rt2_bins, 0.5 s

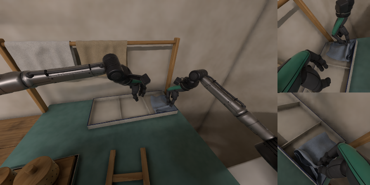R 585 -243 49, -18 8 -98, 92 37 -13, 0, tips 15 37 126, 25 50 126, 8 50 127, -10 41 57, -22 41 51. L 540 -52 144, 11 -8 -99, -79 60 -13, 24, tips 15 -27 124, 24 -66 126, 6 -67 126, -10 -40 66, -21 -39 60. Base. Head -6 26. Camera 149 -9 423, 83 -9 -55, -10 -100 1

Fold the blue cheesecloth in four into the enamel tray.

0 126 128 128 126 130 130 255 128 128 128 128 128 128 128 128 128 128 129 128 128 129 127 128 128 128 128 128 128 191 128 128 128 128 128 128 128 128 128 128 128 128 128 128 128 128 128 128 128 128
